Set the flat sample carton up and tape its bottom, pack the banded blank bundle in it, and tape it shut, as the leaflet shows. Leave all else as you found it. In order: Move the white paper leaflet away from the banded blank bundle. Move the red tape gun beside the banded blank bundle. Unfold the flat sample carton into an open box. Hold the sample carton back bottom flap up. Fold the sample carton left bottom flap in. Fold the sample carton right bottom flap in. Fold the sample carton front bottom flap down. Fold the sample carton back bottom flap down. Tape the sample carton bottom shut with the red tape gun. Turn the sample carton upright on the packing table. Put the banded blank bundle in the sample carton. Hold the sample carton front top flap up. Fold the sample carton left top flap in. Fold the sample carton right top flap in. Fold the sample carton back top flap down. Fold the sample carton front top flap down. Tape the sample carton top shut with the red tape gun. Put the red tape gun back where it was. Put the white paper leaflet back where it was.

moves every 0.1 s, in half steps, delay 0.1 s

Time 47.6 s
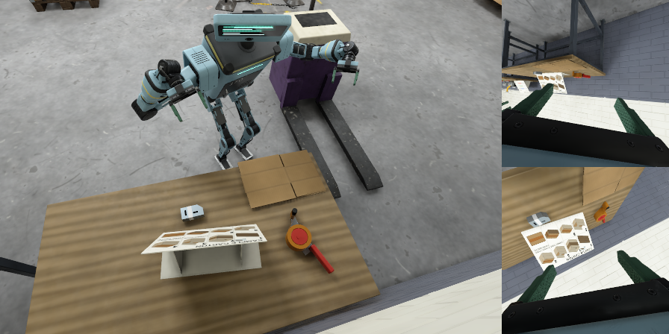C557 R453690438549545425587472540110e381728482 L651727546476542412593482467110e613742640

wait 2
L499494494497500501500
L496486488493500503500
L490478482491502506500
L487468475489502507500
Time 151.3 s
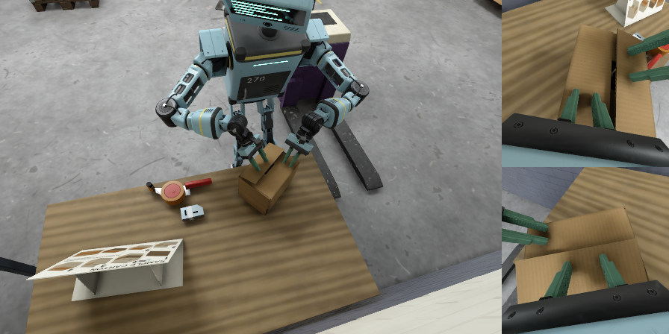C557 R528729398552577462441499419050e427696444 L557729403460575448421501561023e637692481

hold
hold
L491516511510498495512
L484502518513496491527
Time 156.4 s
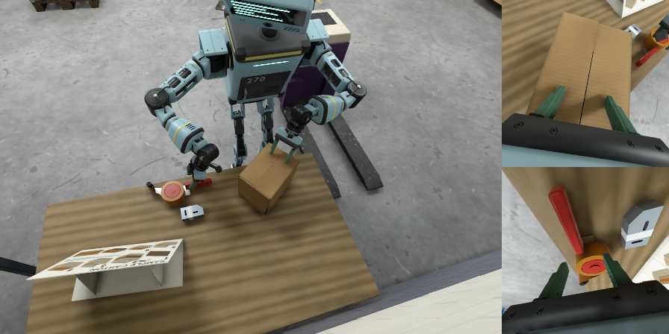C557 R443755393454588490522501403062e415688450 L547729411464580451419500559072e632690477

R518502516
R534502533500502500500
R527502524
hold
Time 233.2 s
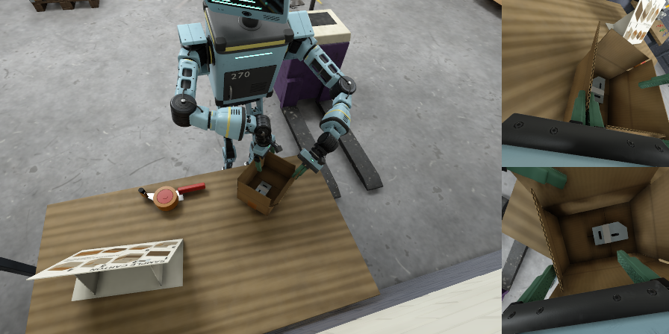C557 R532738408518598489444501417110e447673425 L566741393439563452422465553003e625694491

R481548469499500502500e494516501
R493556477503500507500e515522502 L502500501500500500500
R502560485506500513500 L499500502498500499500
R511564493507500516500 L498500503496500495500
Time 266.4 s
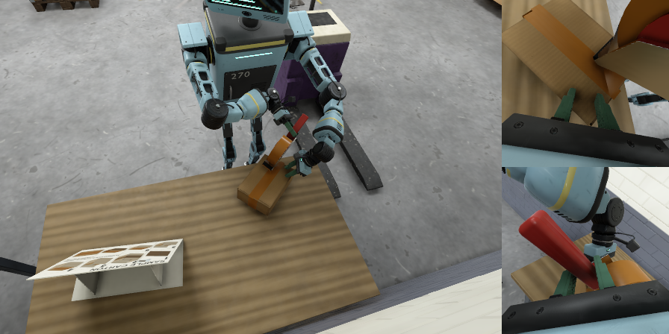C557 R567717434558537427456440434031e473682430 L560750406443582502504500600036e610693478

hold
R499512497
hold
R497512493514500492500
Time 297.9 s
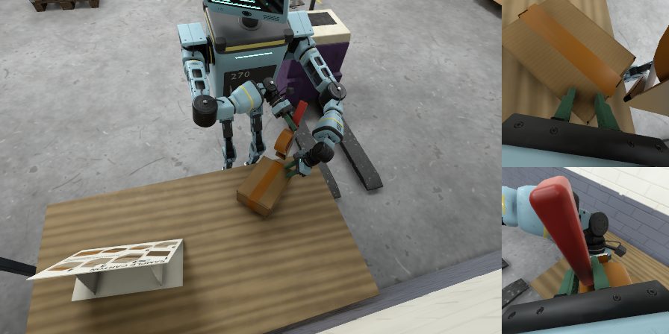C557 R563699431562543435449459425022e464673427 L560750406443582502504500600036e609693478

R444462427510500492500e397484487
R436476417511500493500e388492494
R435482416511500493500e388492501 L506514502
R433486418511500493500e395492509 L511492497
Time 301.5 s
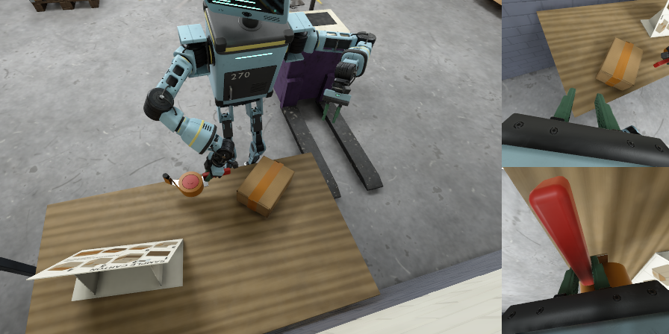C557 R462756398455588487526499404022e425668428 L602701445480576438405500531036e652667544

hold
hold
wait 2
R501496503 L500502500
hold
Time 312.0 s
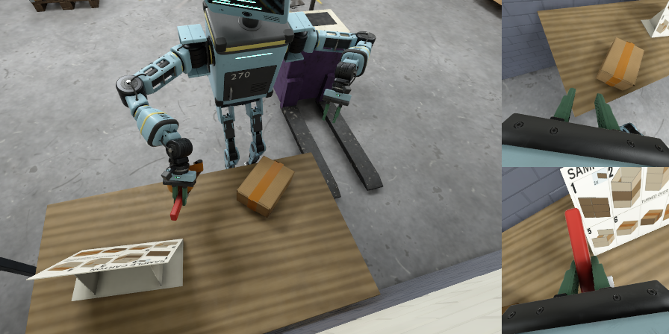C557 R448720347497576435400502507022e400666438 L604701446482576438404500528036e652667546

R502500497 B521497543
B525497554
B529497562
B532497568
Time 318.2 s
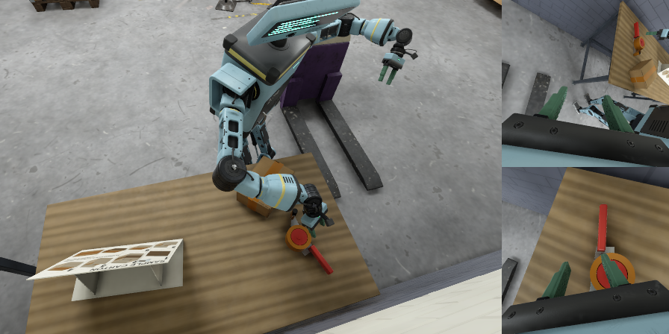C557 R585744335538588472436503424056e491671356 L692700520473577442414454478064e640668585

R497440557498470492500 L525500525
R496432566496468491500
R496430571494466491500
R496432571495466492500
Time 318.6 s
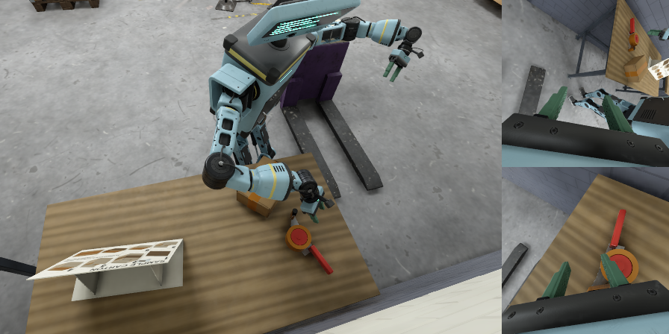C557 R585730348549585479454504411056e482668357 L696700525467575443417448479064e642668581

R497432569496468491500
R495432568496468491500
R494432570496466491500
R494430570496466491500
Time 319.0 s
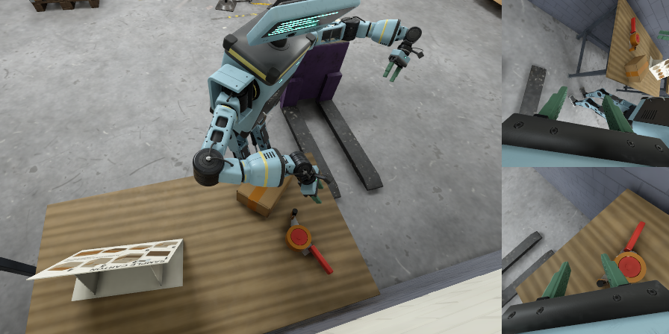C557 R584715363558581489478503403056e475665358 L696701525468576443417449479064e642668581

R494432570495466490500e482480505
R497442562495470492500 Le502490501
R498466534498484496500 L500500500499500502500
L500498500
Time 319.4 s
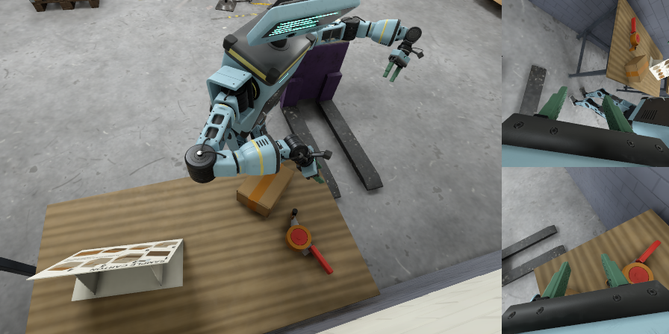C557 R583702377564576500501500400056e473662359 L696700525468576443417449479064e642667581

R500502500
hold
B500499499
B498497493
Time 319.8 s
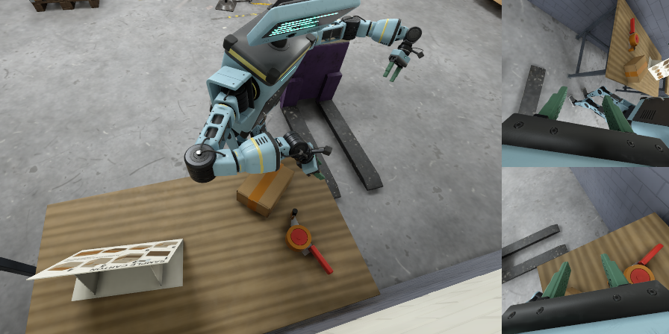C557 R583701377564576500501500400056e473662359 L696700525467575443417448479064e642667581

B495493483
B492487472
B489482463
B485478454
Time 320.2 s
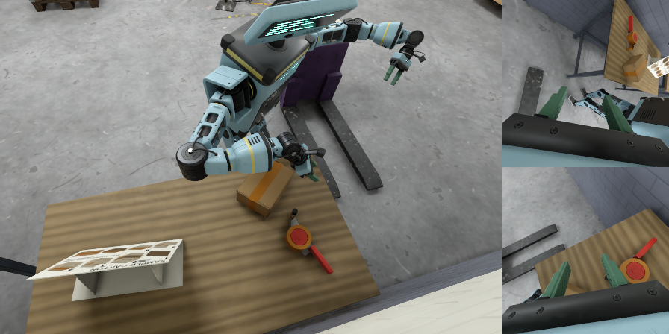C557 R572701373564577496495500400056e457662361 L694701513464575445416448484064e643667570

B483475445
B481472437
B479469431
B476467427
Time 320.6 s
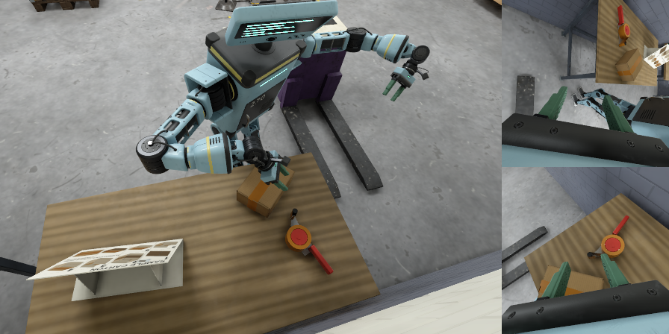C557 R537701362563577485478500403056e420662371 L681701479455575452415448499064e641667542

B475465423
B475464421
R499498502 B475465421
B475465422
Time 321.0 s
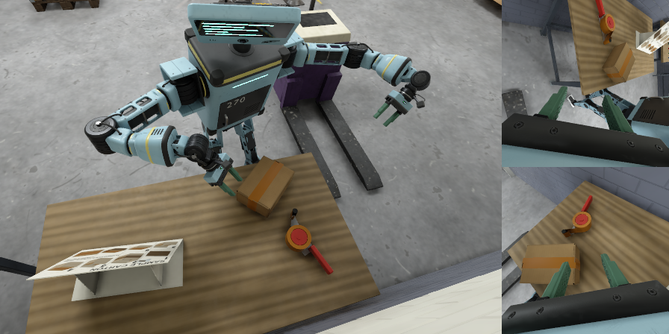C557 R487701357558576471456500410056e376662394 L655700438445575464417448519064e631667508

B476466424
B477468428
B479471434
B482473441
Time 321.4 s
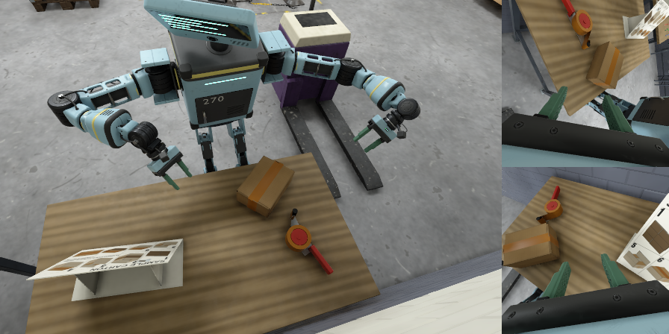C557 R440701364550576459437500423056e341662424 L621700405438575478423448537064e615667480

B484476447
B487480456
B490484465
B493489476
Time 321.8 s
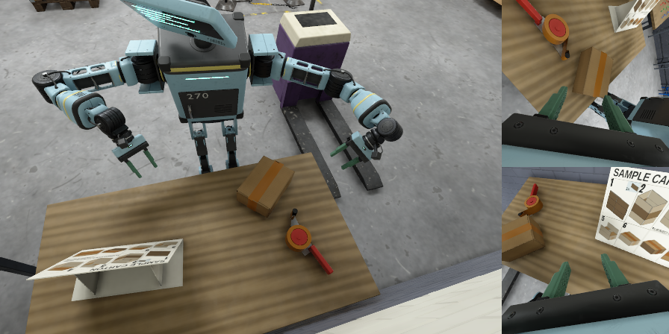C557 R410701374543576452426500433056e323662446 L596700388436576487429448548064e601667464

B496493486
B499497493
B503498492
B508494483
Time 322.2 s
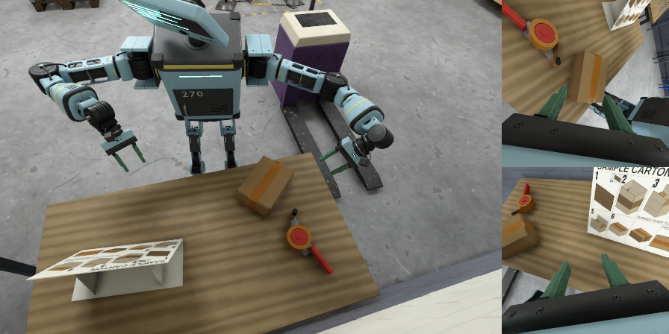C557 R403701378541576450423500436056e319662451 L589700383435575489431448551064e598667460

B512490472
B516486461
B519482452
B522478444
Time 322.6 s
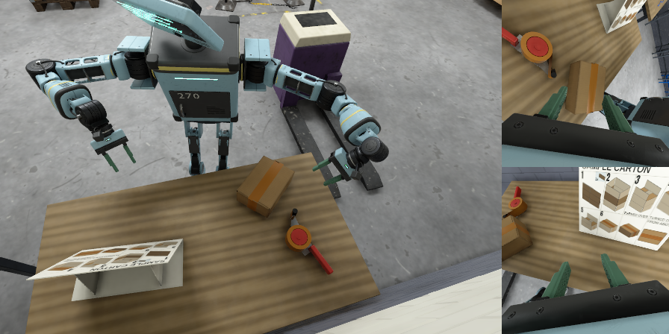C557 R388701377536576447417500444056e310662460 L574700366434575496437448557064e588667438

B525476437
B527474431
B529472426
B530471423
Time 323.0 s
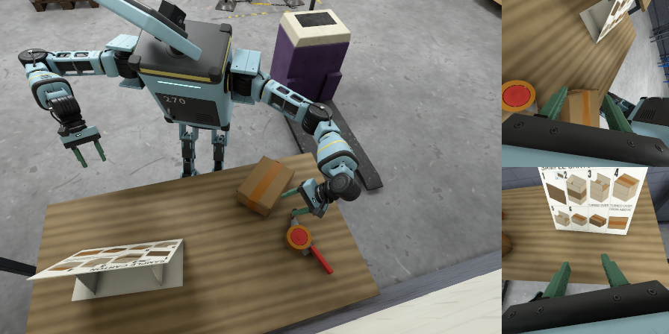C557 R356701382525576441408500461056e295662479 L536701334435575509449448569064e563667401

B531470421
B531470420
B531470421
B530471423
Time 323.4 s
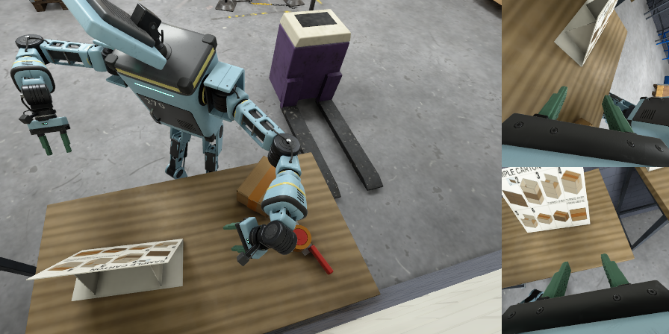C557 R319701395510576436401500484056e283662505 L482701306439575524467448579064e524667364

B528473427
B526475432
B524477438
B521480446
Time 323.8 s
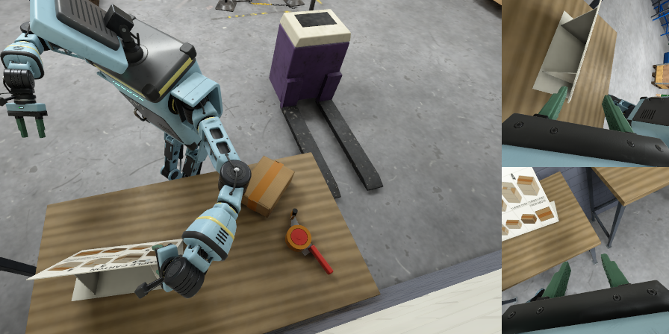C557 R289701415496576436400500505056e278662529 L429700293445575537484448584064e485667342

B518483455
B515487464
B511491473
B507495484
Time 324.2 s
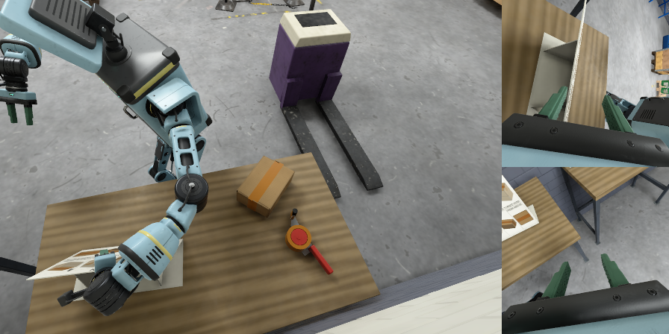C557 R274701430488576437402500518056e277662542 L397700291451576543495448585064e461667333

B503498494
hold
hold
hold
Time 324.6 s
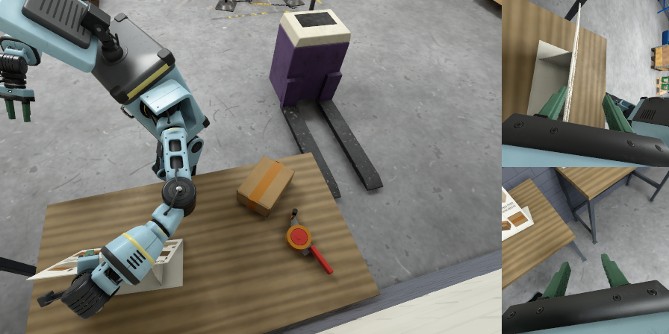C557 R272701432487576437402500520056e277662544 L393700291451575544497448585064e459667332

hold
hold
hold
hold
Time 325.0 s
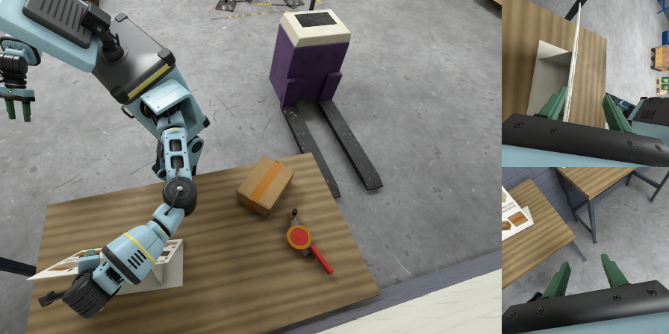C557 R272701432487576437402500520056e277662543 L393700291451575544497448585064e459667332

L530532493500492500497
L557564489500484500496
L552570493500482500500
L524558503500488500500
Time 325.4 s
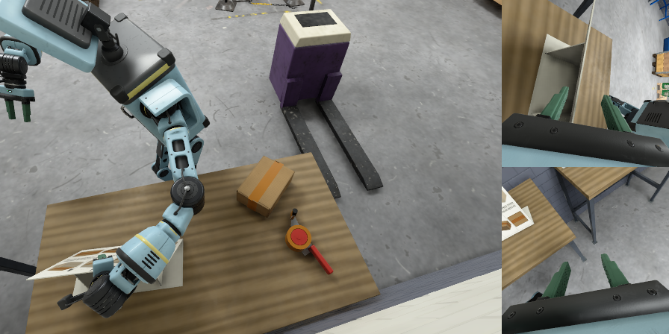C557 R272701432487576437402500520056e277662543 L401711289447575539489448585060e467670335

L494550513
L479542518
L484526511
hold
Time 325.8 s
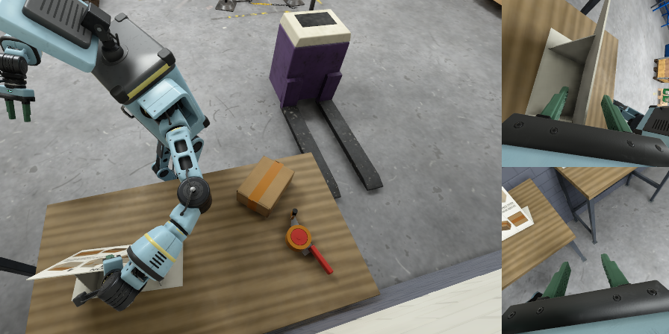C557 R272701432487576437402500520056e277662544 L399719292447576538488448585060e469673335

L500500500
hold
hold
hold
L500500500500500500460
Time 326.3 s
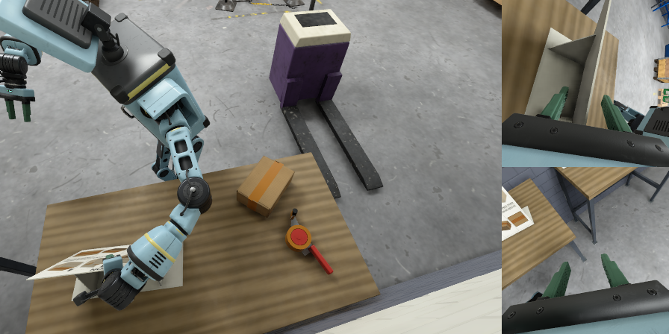C557 R272701432487576437402500520056e277662544 L399719292447576538487448585060e469673335

L502500501500500500460
L502500501500500500460
L500500500500500500461
hold
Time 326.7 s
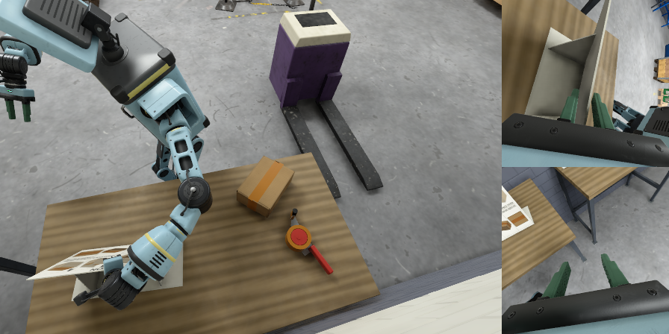C557 R272701432487576437402500520056e277662544 L399719292447576538487448585010e469673336

hold
hold
hold
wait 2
L501478498
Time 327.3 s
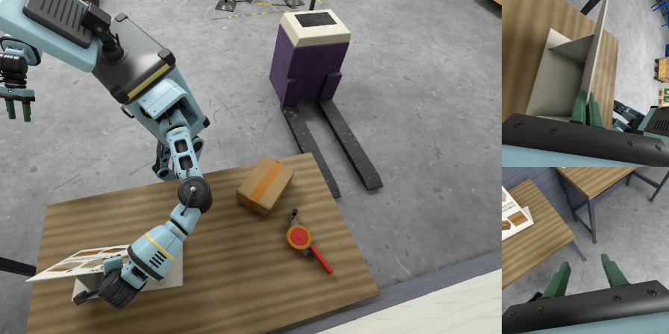C557 R272701432487576437402500520056e277662544 L399719292447576538488449585003e469673336

L500456500
L493444500
L483446504499504502500
L461454509499516502500e464486487
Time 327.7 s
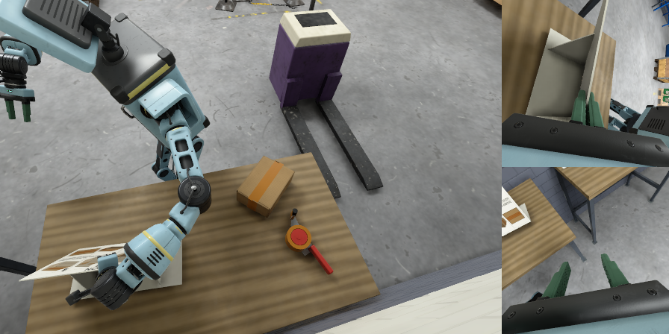C557 R272701432487576437402500520056e277662543 L398709292448576538488449585003e468670335

L439464514502526501500e436488478
L427470515502530501500
L429474515502528501500
L456480510501516503500
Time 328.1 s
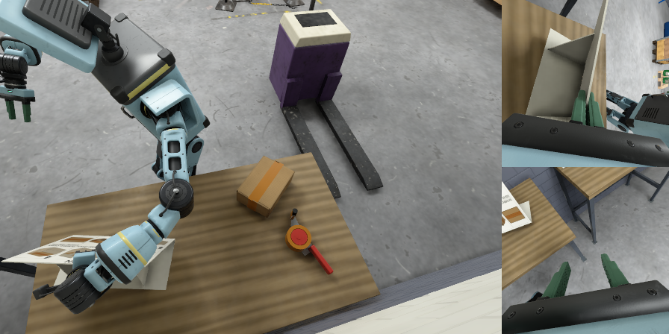C557 R272701432487577437402500520056e277662543 L384703295457576549506449586003e452668330

hold
hold
L502500501502500501500
B499501500
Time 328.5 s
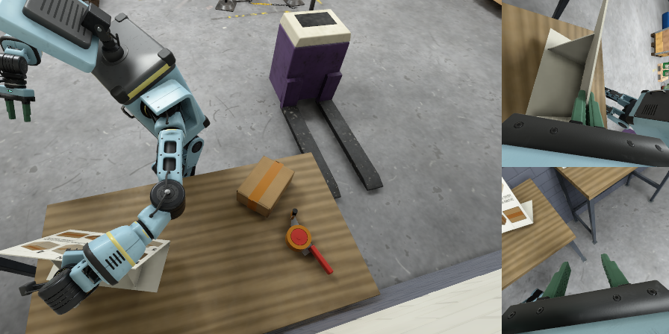C557 R272701432487576437402500520056e277662543 L382702296458576549508449586003e451668330

B495504504
B487509510
B477516517
B467523523
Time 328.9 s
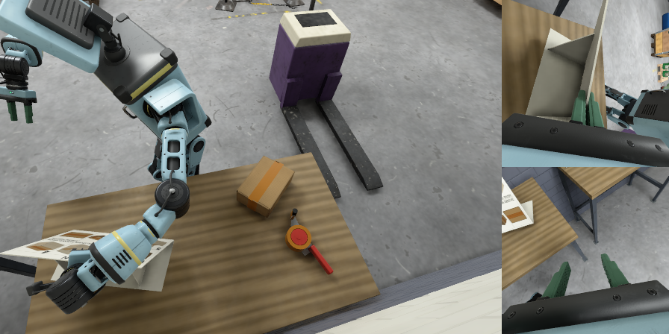C557 R278702429489577437401500517056e281662541 L391702296457576548506449586003e460668332

B460527528
B455530531
B453532533
B453532533
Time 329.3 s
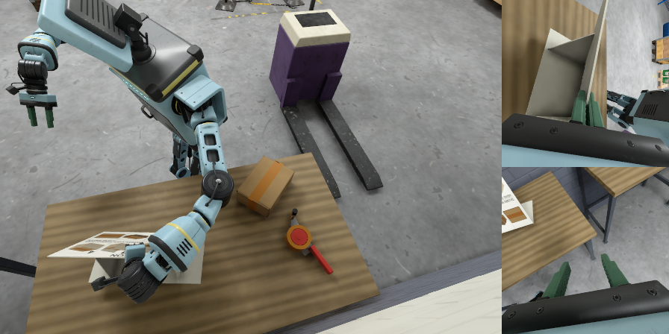C557 R305701423495577436400500508056e297662534 L430702300452576544498449586003e495668343

L502498501 B455531532
B459528529
B465524525
B472519520
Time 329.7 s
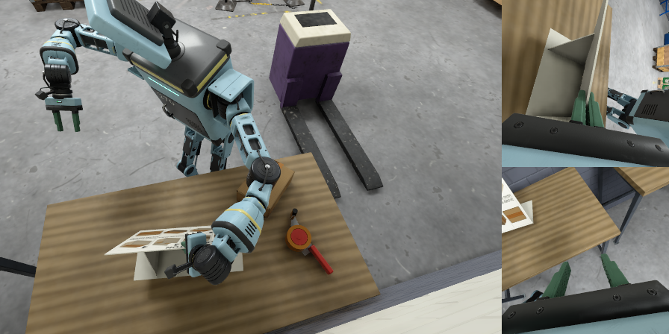C557 R332701418500576436400500499056e313662528 L467702308448576540490449585003e527668355

B481513514
B491506507
hold
hold
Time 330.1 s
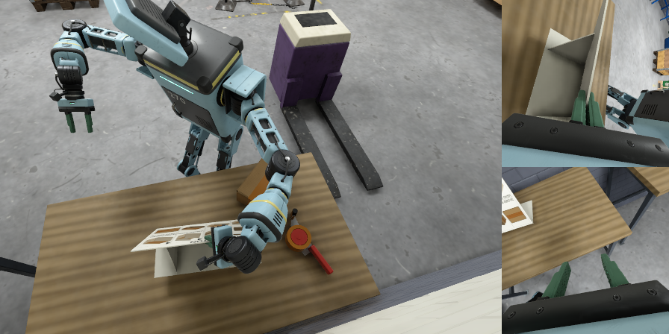C557 R339701418502576436400500497056e318662527 L478702311447576538488449585003e536668360

L480540502 B500500500
L473574505
L480574506
L489548503
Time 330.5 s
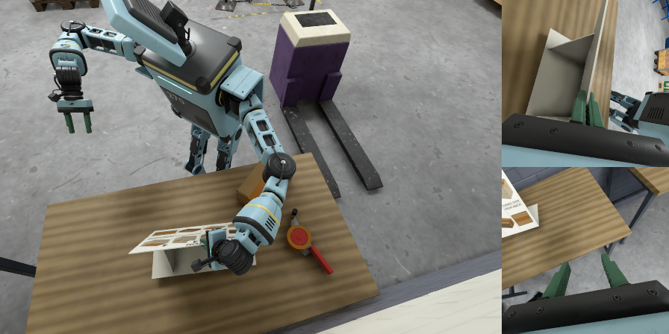C557 R339701418502576436400500497056e317662527 L473714311447576538488449585003e535673360

L494534501503502499500
L497528501501502498522
L502518501500500500500
hold
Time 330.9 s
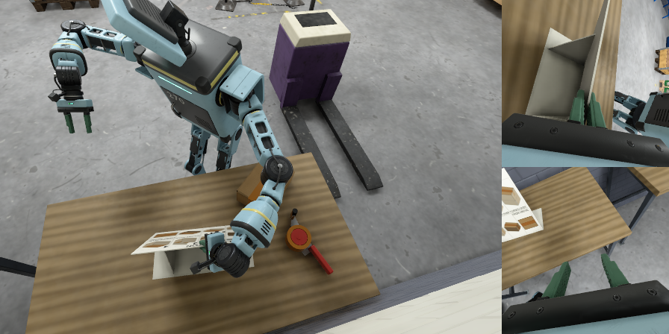C557 R339701418502576436400500497056e318662527 L472720311448576539488449585021e534675359

hold
L498500499500500500525
hold
hold
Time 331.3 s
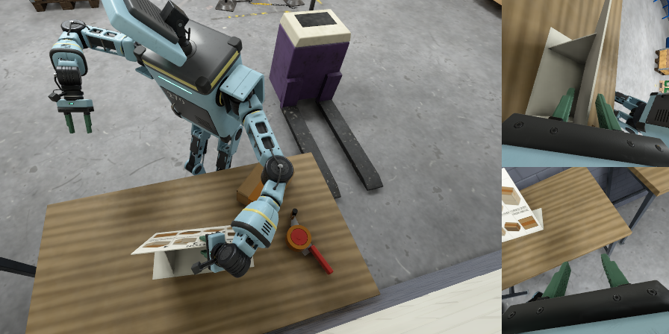C557 R339701418502576436400500497056e318662527 L472720311447576539488449585050e534676359

hold
hold
hold
L515478491
L529456480
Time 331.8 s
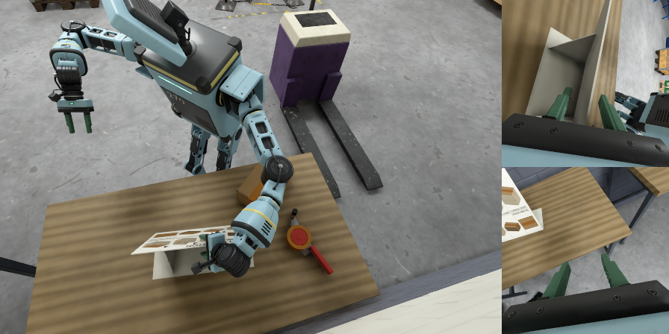C557 R339701418502577436400500497056e318662527 L473718310447576539488449585050e534675359

L535444477
L532446487501500498511
L532436509e524468508
L533426530500500500512
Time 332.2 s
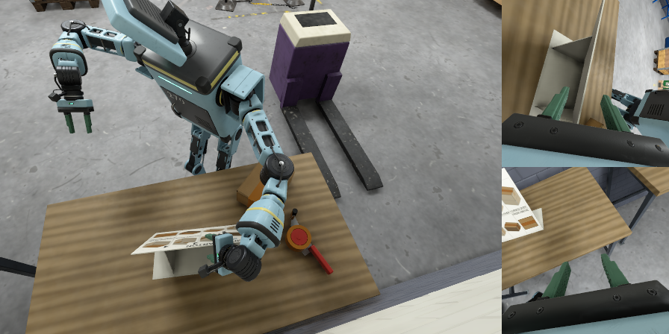C557 R339701418502577436400500497056e318662527 L480706308448576539488448585061e535670359

L532420544
L529428544
L516456527
L505484508
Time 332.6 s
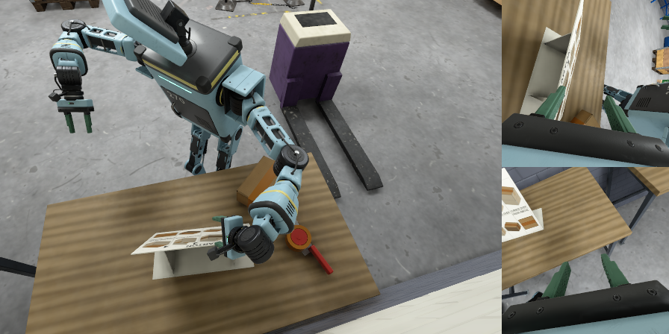C557 R339701418502576436400500496056e318662527 L486692316447576538488449585070e545665364

L500500500
hold
hold
hold
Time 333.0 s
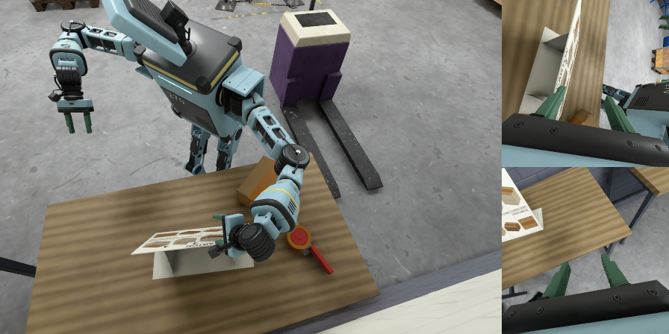C557 R339701418502576436400500497056e318662527 L486692316447576539488448585070e545665364

hold
hold
hold
hold
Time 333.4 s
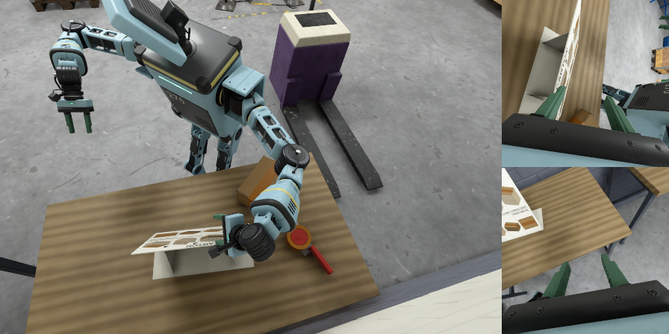C557 R339701418502576436400500497056e318662527 L486692316447576539488448585070e545665364

hold
hold
hold
hold
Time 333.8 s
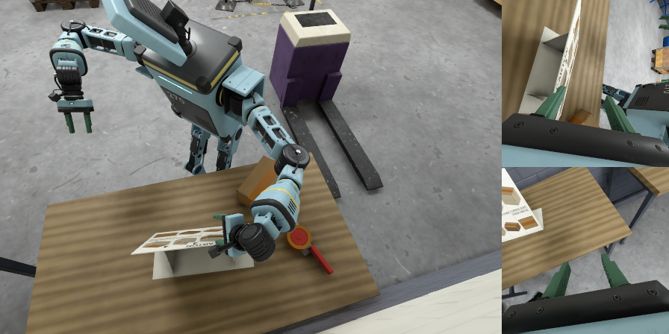C557 R339701418502576436400500497056e318662527 L486692316447576539488448585070e545665364

done
